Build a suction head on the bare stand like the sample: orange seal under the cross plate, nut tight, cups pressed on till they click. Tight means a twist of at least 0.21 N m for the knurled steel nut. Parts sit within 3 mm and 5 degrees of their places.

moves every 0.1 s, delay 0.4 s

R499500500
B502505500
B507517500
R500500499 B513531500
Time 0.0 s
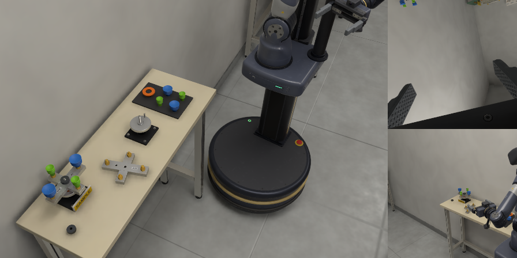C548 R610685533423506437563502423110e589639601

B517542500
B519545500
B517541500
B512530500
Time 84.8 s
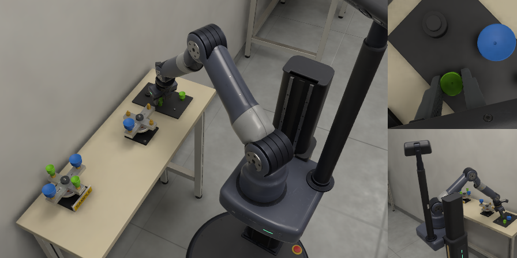C548 R465795559481594528581498559025e509677497

R500492499500500500496
R500483498
R499469497500498500500
R499459493500495500500
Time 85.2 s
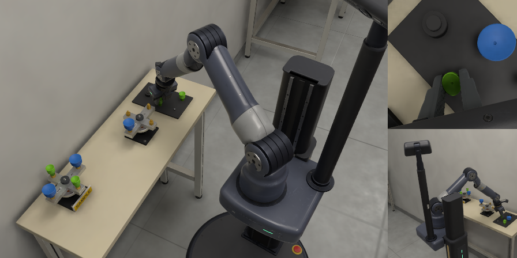C548 R465795559481594528581498559021e510677497

R499454484500494500500
R497456474499493500500
R495468463499493500500
R495482454500493500500
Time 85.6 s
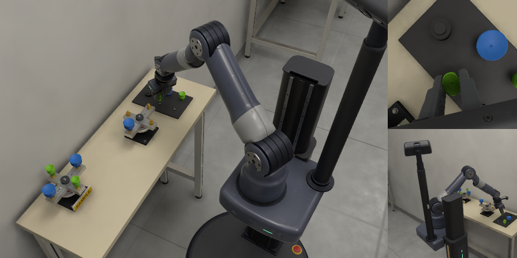C548 R464783558480594528579498562021e513670492

R494491448500493500500
R494496446500494500500
R494498449500494500500
R495499453499494500500
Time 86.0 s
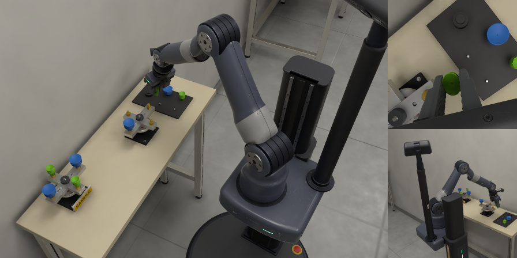C548 R463769543477594525572499569021e517658480

R497501465499495500500
R498503479
R499502490
hold
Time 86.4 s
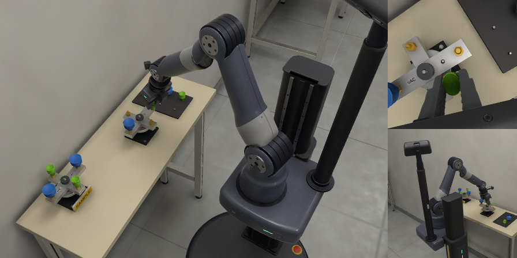C548 R460768521475594523565499576021e518652469

hold
hold
hold
R501503498501499500500
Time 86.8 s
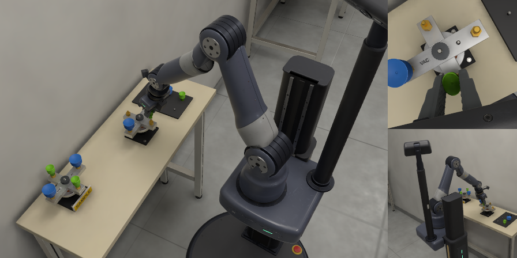C548 R459769516474594522564499577021e518651466

R502505497502499500500
R502506497502500500500
R501506499
R501508500
R501510500
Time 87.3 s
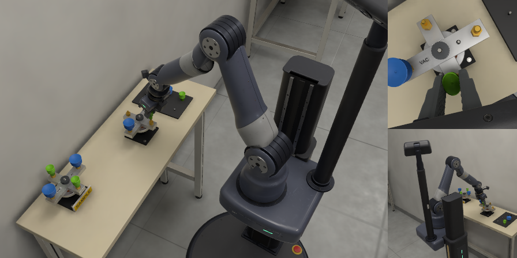C548 R460770515474594523563498578021e518652466

R501514499
R501515499
R501510499
hold
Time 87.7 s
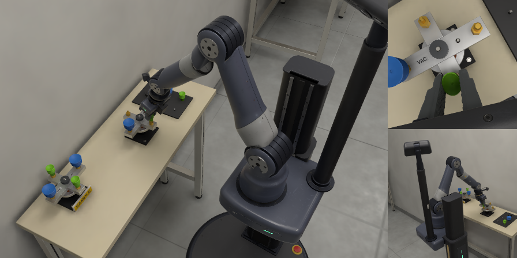C548 R460773515474593524563498577022e516652467

R501503499499500498492
R501497499
R501495499
R501495499
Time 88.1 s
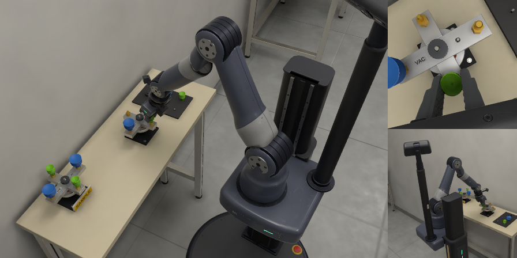C548 R459774515473593525563497577025e515653468

hold
hold
hold
hold
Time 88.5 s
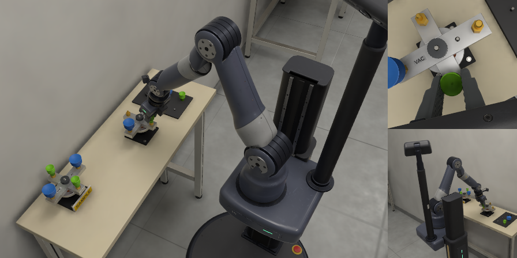C548 R460774515475594524563497577026e515653468

R501495499500500501514
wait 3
R500496499
R500489499
R501480501500501500500
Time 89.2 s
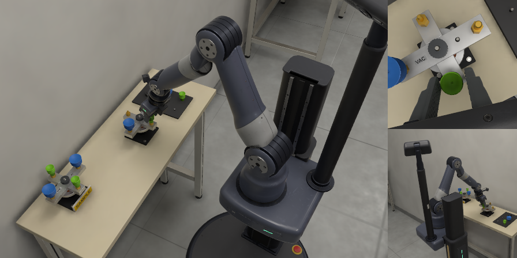C548 R460773515474594524563498577040e516653467

R503473505500502500500
R509478514500504500503
R516491526500506500500
R522506536500508500500
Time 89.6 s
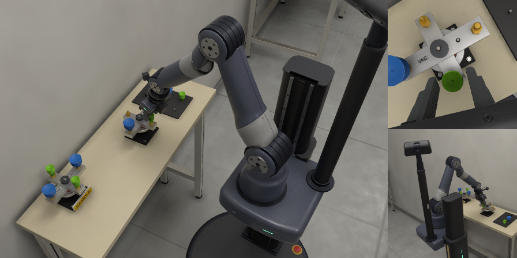C548 R460769515475594524564498577040e519651465

R525516540500509500500
R526521542500510500500
R526522543500511501500
R526522543500511501500
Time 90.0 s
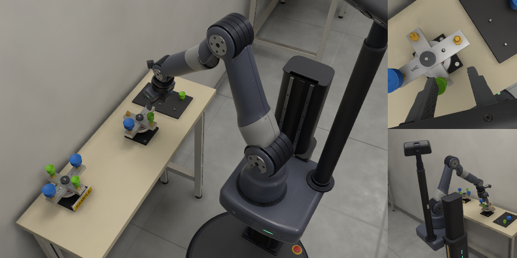C548 R466764526477594526570498571043e523650468

R527522543501510500500
R526522541501510500500
R524522539500510500500
R519518531500508500500
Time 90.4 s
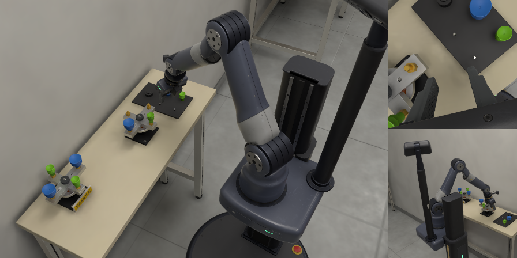C548 R478774544480594528580499559043e523657481

R513514520501505500500
R507508509501503500500
hold
hold
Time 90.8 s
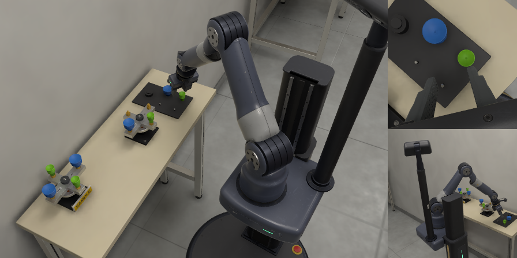C548 R488783561484594531588499548043e524665494

hold
R500499499
R500500500
R499506501
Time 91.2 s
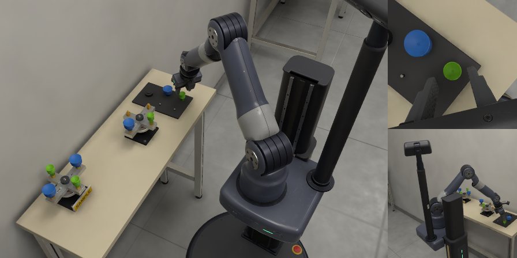C548 R490786564485594532589499545043e524667496

R499512502
R498517504
R497518505501500500500
R498516504
R499511502
